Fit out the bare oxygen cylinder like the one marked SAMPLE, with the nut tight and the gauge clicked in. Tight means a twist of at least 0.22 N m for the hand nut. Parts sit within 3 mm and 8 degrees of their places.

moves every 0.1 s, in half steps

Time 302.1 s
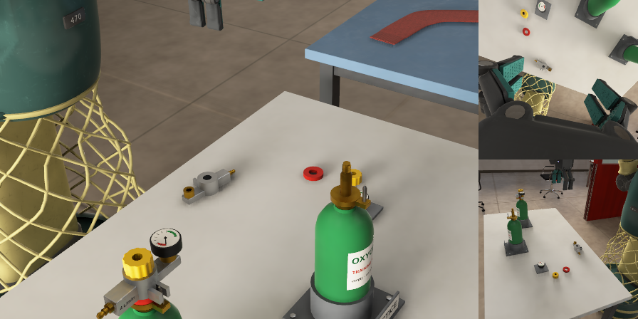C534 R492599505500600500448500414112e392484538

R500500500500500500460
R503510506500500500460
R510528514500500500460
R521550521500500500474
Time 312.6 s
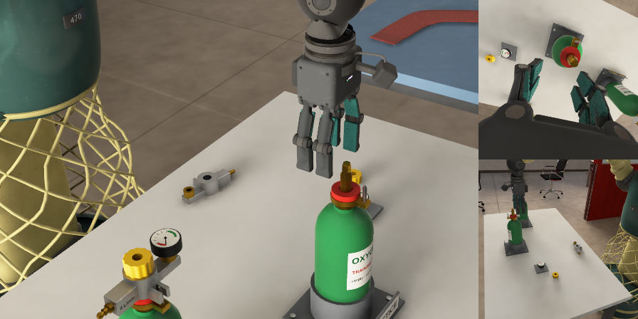C534 R524633461500600499444500417064e426518502

R450542570502466502500
R453546566500464502500
R456548569500462500500
R456548573502462500500e481490493
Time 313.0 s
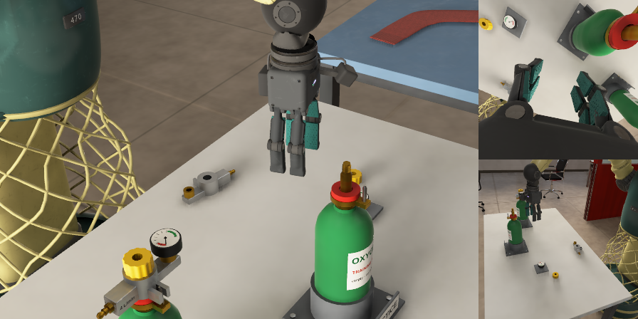C534 R513644476500600499469499405064e421513504

R454542572502462500500e482490496
R452540572500462500500e486490500
R452542572500462500500
R452546570502464502500
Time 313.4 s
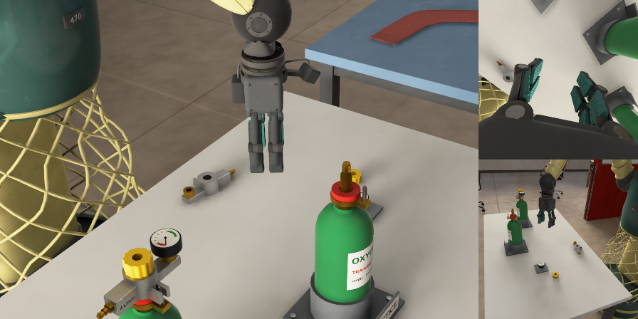C534 R503653492501600499498499400064e418511504

R454548570502464502500
R454548570500462500500
R456546571500462500500
R456544569500462500500
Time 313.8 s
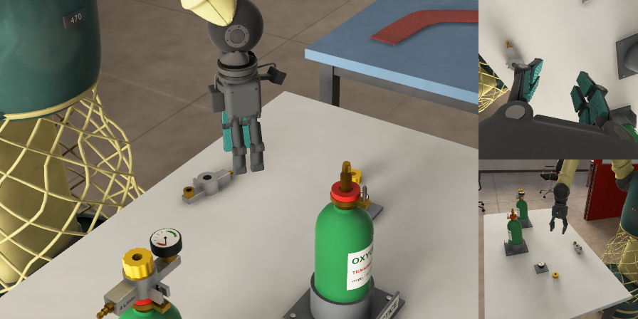C534 R493664508500600499526499404064e421510507

R456544569502462500500
R456546571502462502500
R454548572500464500500
R454552568500466500500
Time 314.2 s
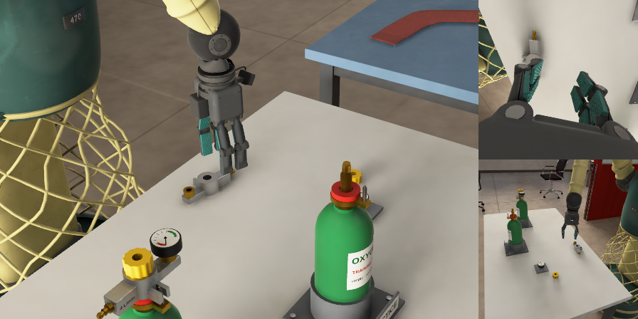C534 R483675524500600499553499415064e427511513

R457556561500468500500
R466556544502476500500
R479550521502488500500
R489536509
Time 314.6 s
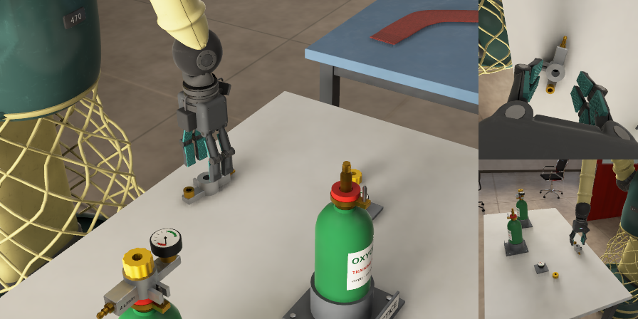C534 R476687533500600500567500426064e437516522

hold
hold
hold
hold
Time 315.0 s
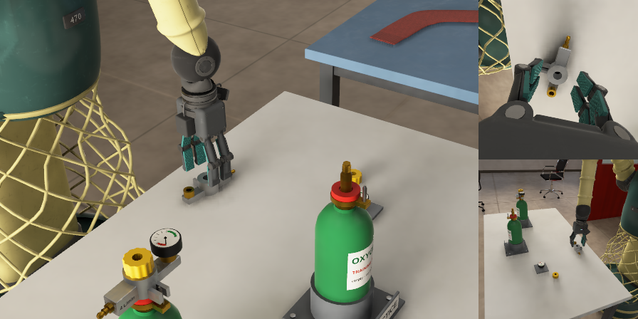C534 R476688534500600500567500426064e439517522

R502514502
R499524504
R499526504
R498518500
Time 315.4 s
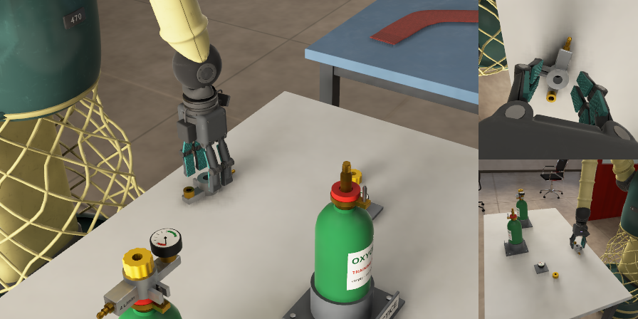C534 R476693534500600500567500426064e442520524

R498510500
hold
hold
R500498502500500500460
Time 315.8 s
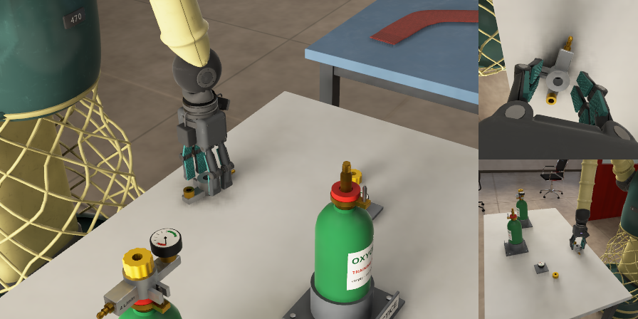C534 R476694534500600500567500426064e444520525

R500500500500500500460
R500500500500500500460
R500500500500500500460
R500498500
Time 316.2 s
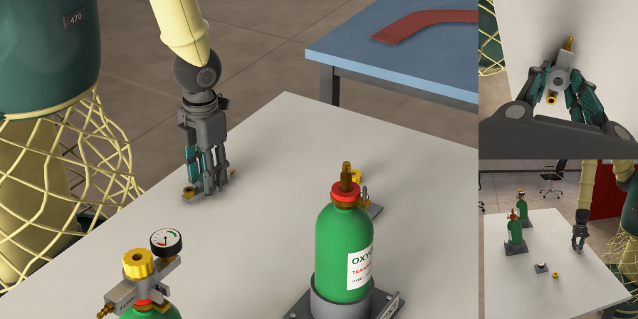C534 R476694534500600500567500426037e443520525

R500482502
R500464502e468478482
R498448500
R496440497
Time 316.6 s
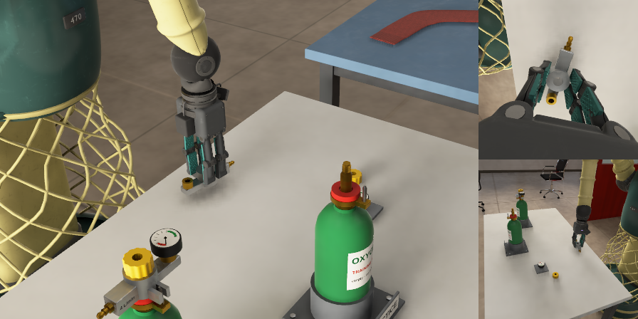C534 R475687534500600500567500426037e437516522

R498448500
R500462500500500502500
R502480500
hold
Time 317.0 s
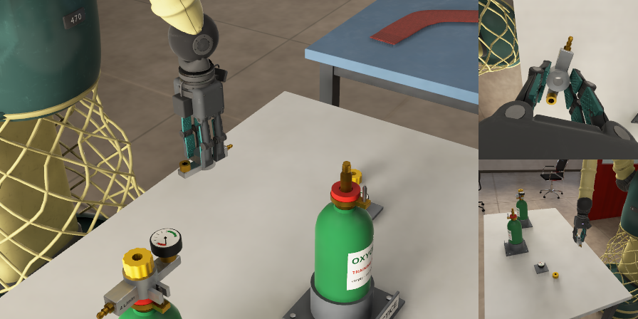C534 R475678534500600500567500426037e430511519

hold
R510486487500504500500
R520472470500512500500
R528464457500532500500
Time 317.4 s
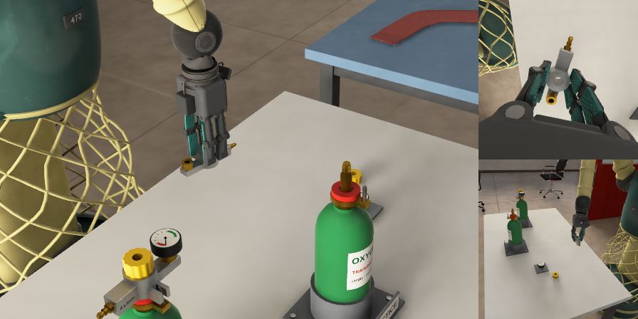C534 R477676531500600500564500423037e427510515

R533460450500550500500
R535456450500556500500
R533454450500558500500
R531454448498560500500
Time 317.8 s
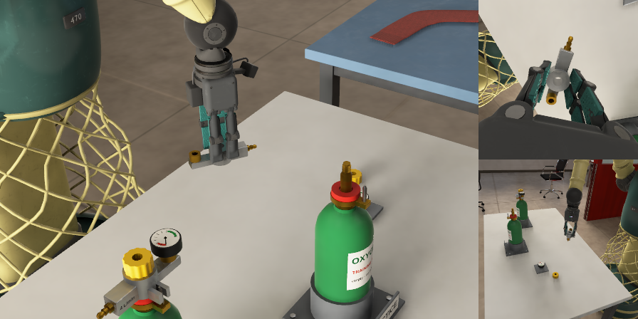C534 R484666520500600501528501404037e421507513

R533454448498560500500e485486508
R535454448498558500500e487488508
R535454448500558500500
R535454450500560500500
